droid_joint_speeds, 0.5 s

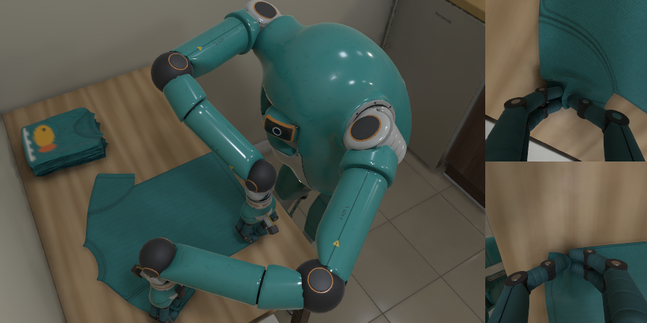R joints 124 9 -98 99 96 -64 113, 290 148 815, 0 0 -100, 100 0 0, 3, tips 0 -8 139, 12 12 142, -12 12 142. L joints 81 55 -57 86 -103 90 -102, 557 222 815, 0 0 -100, -85 -53 0, 7, tips 0 10 140, 12 -14 143, -12 -14 143. Torso joints 425. Base. Camera 611 640 1793, -32 -56 -76, -87 49 0

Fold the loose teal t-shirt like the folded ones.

[-0.02, 0.00, -0.02, -0.03, -0.01, 0.01, -0.03, 0.98, 0.000, -0.021, 0.016, 0.000, 0.012, 0.010, 0.000, 0.012, 0.010, -0.01, -0.01, -0.01, -0.02, -0.01, -0.02, -0.01, 0.96, 0.000, 0.016, 0.011, 0.000, -0.009, 0.006, 0.000, -0.008, 0.007, 0.000, 0.000, 0.000, 0.000]
